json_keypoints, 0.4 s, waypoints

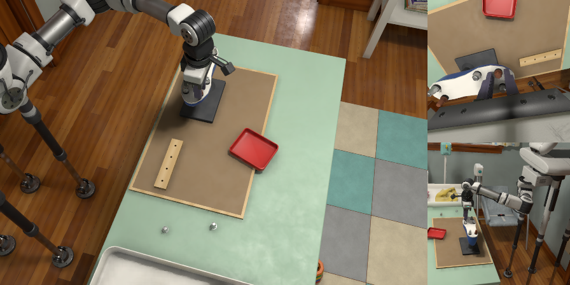R 733 127 182, 0 -1 -100, -15 -99 1, 23. Camera 865 -550 1051, -7 51 -86, 99 14 0
{"arm": {"points": [733.0, 127.7, 301.8, 736.2, 148.5, 181.7, 729.7, 105.7, 181.9]}}

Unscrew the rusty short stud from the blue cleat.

{"arm": {"points": [733.0, 128.1, 301.3, 735.5, 137.2, 181.3, 730.1, 117.7, 181.4]}}
